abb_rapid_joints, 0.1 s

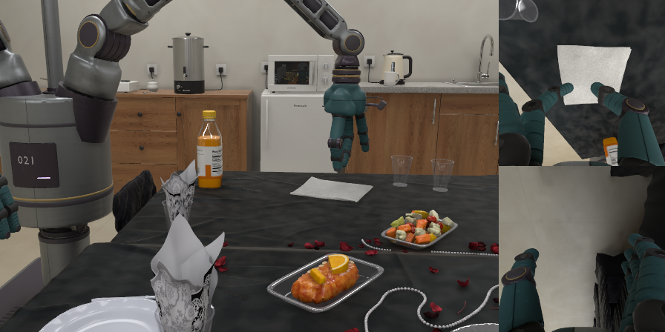R joints -20 63 5 76 -29 52 -48, 742 126 49, 0 0 -100, 0 100 0, 202, tips 0 -119 232, 37 116 235, 0 116 235, -37 116 235. L joints 66 35 -30 82 23 49 57, 95 945 52, 1 -2 -100, 93 -36 2, 40, tips 0 36 232, 37 -164 207, 0 -33 234, -37 -164 207. Torso joints 26. Camera 1581 775 364, -97 -7 -22, -8 100 0
T_ROB_R: MoveAbsJ [-19.7,63.0,4.6,76.2,-29.0,52.4,-47.7], vmax, fine, tool0;
T_ROB_R: g_MoveTo 201.7;
T_ROB_R: Set_thumb [0.0,-119.0,232.1];
T_ROB_R: Set_index [36.8,116.3,234.7];
T_ROB_R: Set_middle [0.0,116.3,234.7];
T_ROB_R: Set_ring [-36.8,116.4,234.7];
T_ROB_L: MoveAbsJ [65.8,35.0,-30.4,81.8,23.2,49.3,57.5], vmax, fine, tool0;
T_ROB_L: g_MoveTo 39.9;
T_ROB_L: Set_thumb [0.0,35.7,232.1];
T_ROB_L: Set_index [36.8,-164.2,206.7];
T_ROB_L: Set_middle [0.0,-32.5,234.5];
T_ROB_L: Set_ring [-36.8,-164.2,206.7];
Set_torso [25.8];

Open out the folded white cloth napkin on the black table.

T_ROB_R: MoveAbsJ [-19.6,63.0,4.6,76.2,-29.0,52.4,-47.8], vmax, fine, tool0;
T_ROB_L: MoveAbsJ [67.2,36.9,-29.4,82.0,24.6,46.6,56.0], vmax, fine, tool0;
T_ROB_L: Set_thumb [0.0,35.9,231.6];
T_ROB_L: Set_index [36.9,-164.5,206.4];
T_ROB_L: Set_middle [0.0,-32.4,234.6];
T_ROB_L: Set_ring [-36.9,-164.5,206.4];
